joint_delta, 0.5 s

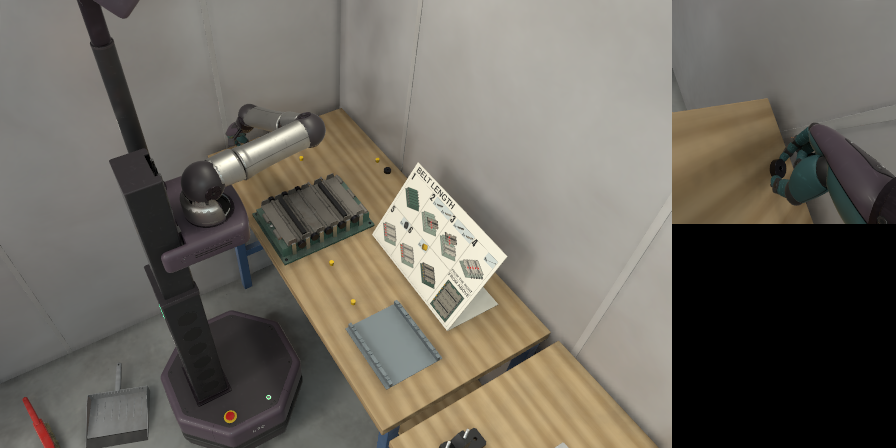R joints -9 90 67 93 -97 32 -19, 336 473 41, 29 5 -95, -48 87 -10, 12, tips 15 28 124, 15 66 126, 6 44 69, -10 41 61, -21 40 56. Torso joints 826. Base. Camera -173 -1131 1488, 32 57 -75, 87 -49 1

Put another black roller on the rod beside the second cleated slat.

R438406440468594782535488t500506499i501495499m500500499r500500500l500500500
